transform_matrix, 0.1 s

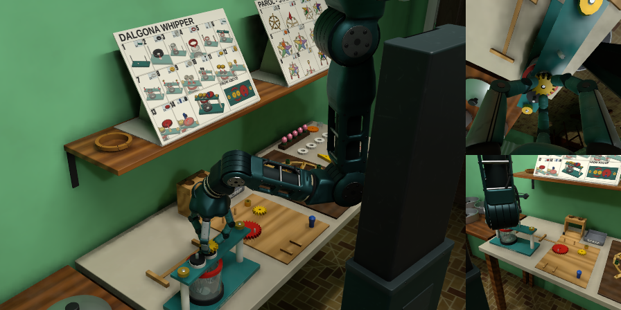R 264 212 962, 4 3 -100, -98 -19 -4, 30, tips 0 -19 150, 20 12 151, -25 14 152. Base. Camera -525 797 1698, 68 -57 -45, -64 -77 0
matrix: 0.189 -0.981 0.038 0.264 -0.982 -0.188 0.027 0.212 -0.020 -0.043 -0.999 0.962; gripper: 0.030; thumb: 0.000 -0.019 0.150; index: 0.020 0.012 0.151; middle: -0.025 0.014 0.152
base: 0.000 0.000 0.000

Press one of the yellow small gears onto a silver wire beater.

matrix: 0.189 -0.981 0.038 0.263 -0.982 -0.188 0.027 0.211 -0.019 -0.043 -0.999 0.960; gripper: 0.016; thumb: 0.000 -0.011 0.146; index: 0.005 0.003 0.143; middle: -0.005 0.003 0.143
